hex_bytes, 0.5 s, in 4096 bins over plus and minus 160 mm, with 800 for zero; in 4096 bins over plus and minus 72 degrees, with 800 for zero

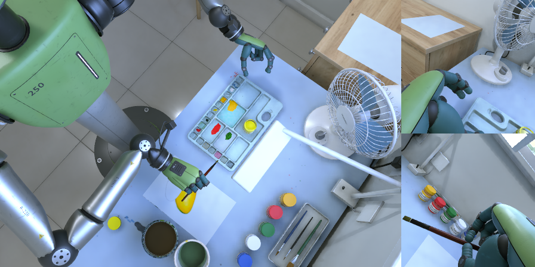R -11 926 63, 36 86 -37, 78 -49 -38, 0, tips 18 36 106, 19 53 108, 7 45 63, -10 43 55, -22 42 51. L 186 934 452, 14 62 -77, -98 0 -18, 62, tips 15 -8 124, 23 -85 125, 6 -86 125, -10 -40 66, -21 -38 59. Camera 1066, -1 97 24, 100 1 0

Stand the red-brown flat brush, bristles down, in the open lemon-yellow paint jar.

A649C177A7507A35D8FEC8008008008008008008008008008008008008008008008008008008008008005B1800800800800800800800800800800800800800800800
